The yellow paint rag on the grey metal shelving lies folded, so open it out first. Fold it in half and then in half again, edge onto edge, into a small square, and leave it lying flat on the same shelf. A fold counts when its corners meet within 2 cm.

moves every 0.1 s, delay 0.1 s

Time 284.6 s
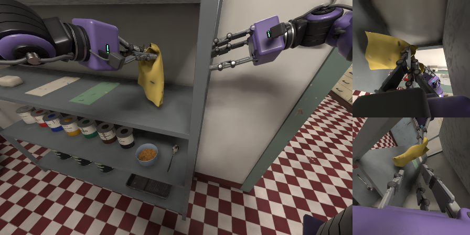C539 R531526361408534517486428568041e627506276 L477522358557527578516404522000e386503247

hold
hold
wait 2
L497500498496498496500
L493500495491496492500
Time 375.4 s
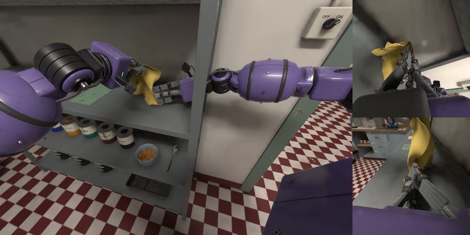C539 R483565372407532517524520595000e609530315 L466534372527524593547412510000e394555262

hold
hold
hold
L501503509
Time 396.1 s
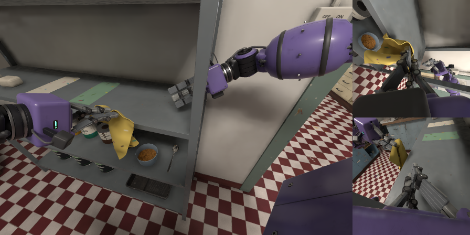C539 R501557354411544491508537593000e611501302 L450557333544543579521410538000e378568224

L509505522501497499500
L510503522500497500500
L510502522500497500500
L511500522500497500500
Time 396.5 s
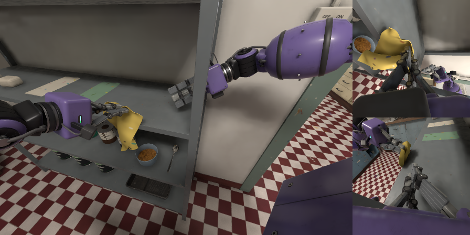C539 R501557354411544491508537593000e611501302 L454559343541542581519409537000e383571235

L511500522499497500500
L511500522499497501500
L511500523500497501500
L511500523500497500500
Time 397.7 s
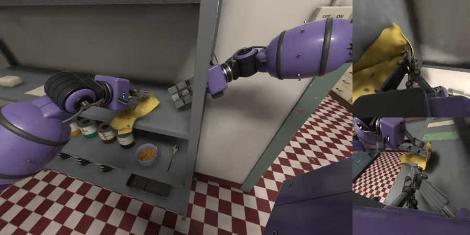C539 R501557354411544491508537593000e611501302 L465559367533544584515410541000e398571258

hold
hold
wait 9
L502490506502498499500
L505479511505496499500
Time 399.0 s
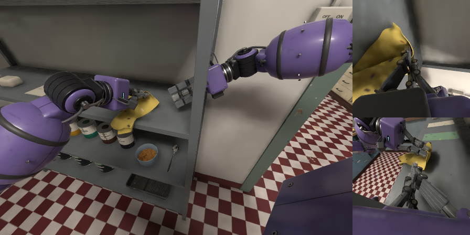C539 R501557354411544491508537593000e611501302 L465559367532544584515410541000e398571259

L506472513506495499500
L506470514507495499500
L505469512507495500500
L505468509508495502500
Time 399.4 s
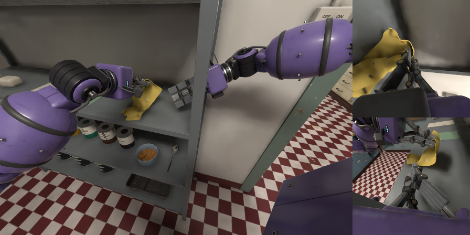C539 R501557354411544491508537593000e611501302 L468547373527535590511406533000e403568265

L504467507509496504500
L504468506509497505500
L503472505508497504500
L502478504506497503500
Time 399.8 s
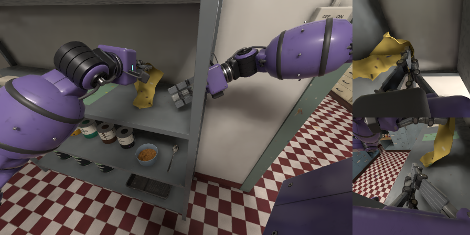C539 R501557354411544491508537593000e611501302 L470532376520524595515404522000e406563270

L501487502
L500496500501500501500
L500500500
hold
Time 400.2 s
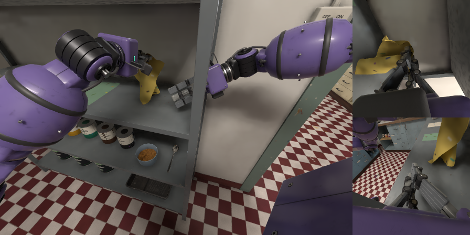C539 R501557354411544491508537593000e611501302 L470528377517521596517403518000e406562271

hold
hold
hold
hold
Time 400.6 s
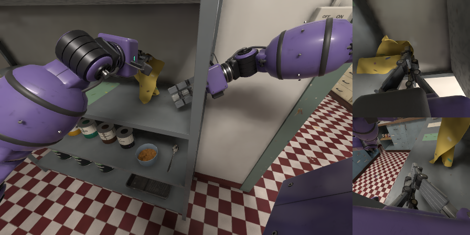C539 R501557354411544491508537593000e611501302 L470528377517521596517403518000e406562271

hold
hold
hold
hold
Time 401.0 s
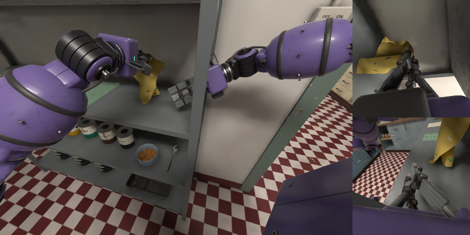C539 R501557354411544491508537593000e611501302 L470528377518521596517403518000e407562271

hold
hold
R490501505503501501500 L500502501
R480502509505502503500 L501504502
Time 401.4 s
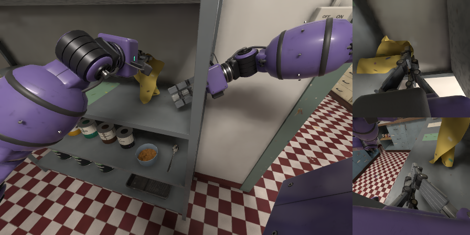C539 R501557354411544491509536593000e611503303 L470528377518521596517403518000e406562271

R476503511506502504500 L501506503
R476503512506503504500 L501506503
R475503512506504504500 L500506502
R475504512506504503500e495529515 L500505502
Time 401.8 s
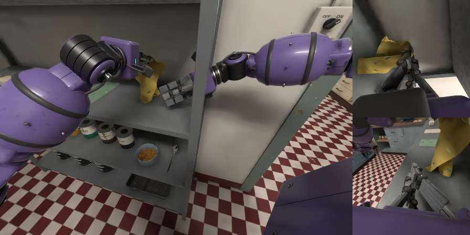C539 R490558359408540498510528595000e611517310 L470530378518521596517403518000e407563271

R475504513505504503500 L500505503
R476505514505505502500 L501505503
R480506512504505502500 L501505502
R483504509503504502500 L501504501
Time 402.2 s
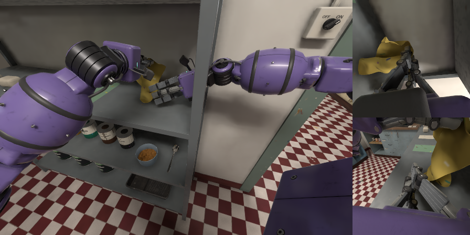C539 R479560364407536506515521597000e607527316 L471533379517521596517403518000e408565271

R491503505 L500503501
R497501502501501500500
hold
hold
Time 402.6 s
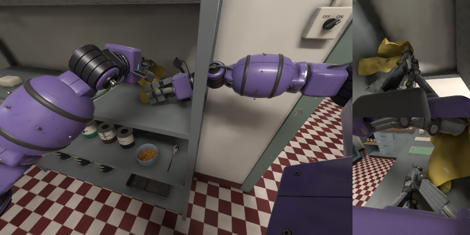C539 R476561366407534510517519597000e606529318 L471534380517521596517403518000e408565271

hold
hold
hold
hold
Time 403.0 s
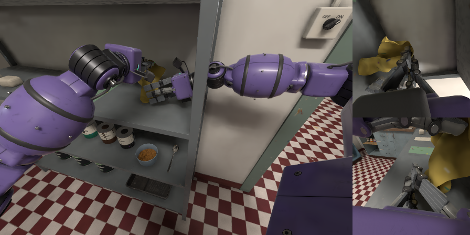C539 R476561366407535510517519597000e606529318 L471534380517521596517403518000e408565271

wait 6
R497500505501503500500 L500501499
R493500509501505500500 L500503499
R491499510501505501500 L499504499
R491499510502505501500 L500504500
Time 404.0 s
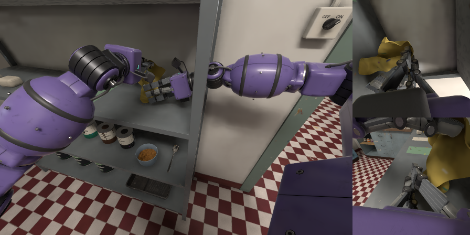C539 R474561369407534514522518596000e604529319 L471534379517521596517403518000e408566271

R492500510502505501500 L500504500
R492500509501504500500 L500504499
R492502509501502500500
R493504508
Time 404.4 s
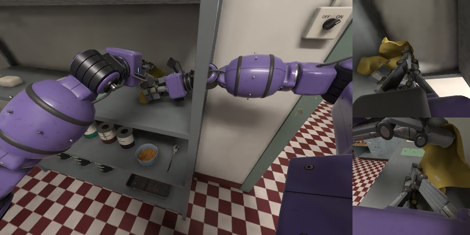C539 R470561373408533521527517595000e601529322 L471536379517521596517403518000e408567270

R496509506
R498508504
R500505501
R500502500
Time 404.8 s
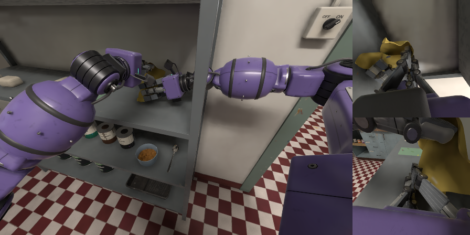C539 R468564375408533521527516595000e599532323 L471536379517521596517403518000e408567270

hold
R500500500
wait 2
R500501500
R500502500
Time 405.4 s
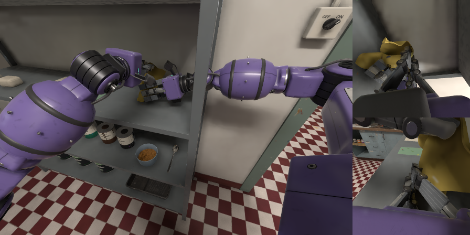C539 R469565376408533521528516595000e599532323 L471536379517521596517403518000e408567270

R500502500
R500502500
R500502500
R500502500
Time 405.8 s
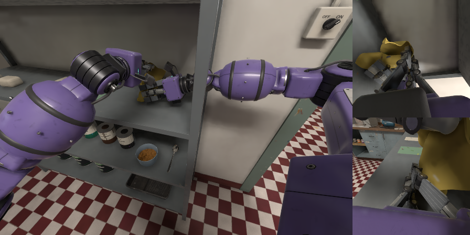C539 R469565376408533521528516595000e599533323 L471536379517521596517403518000e408567270

hold
R500502500
R500503500
hold
R500504500
R500505500
R500500500500500500500
hold
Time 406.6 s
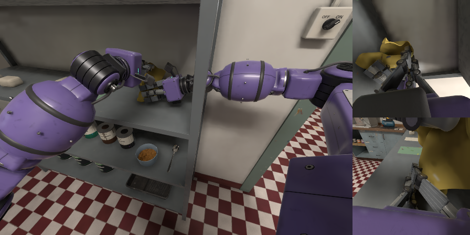C539 R469566376408532521528516595000e599533323 L471536379517521596517403518000e408567270

hold
hold
hold
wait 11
R500498499499500499500 L500502503497497499500
